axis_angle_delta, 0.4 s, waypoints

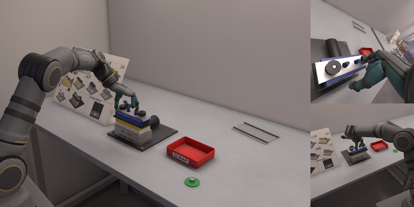R 548 140 981, 1 0 -100, 62 -78 1, 40, tips 13 3 104, 14 74 105, 5 37 62. Base. Camera -79 -747 1459, 60 70 -38, 76 -65 0

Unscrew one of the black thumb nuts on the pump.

position: 1.4 -3.2 0.0; rotation: 0.28 0.59 0.76 0.7; gripper: 4.0; thumb: 0.0 0.1 0.0; index: -0.1 0.1 0.0; middle: 0.0 0.0 0.0
base: 0.0 0.1 0.0
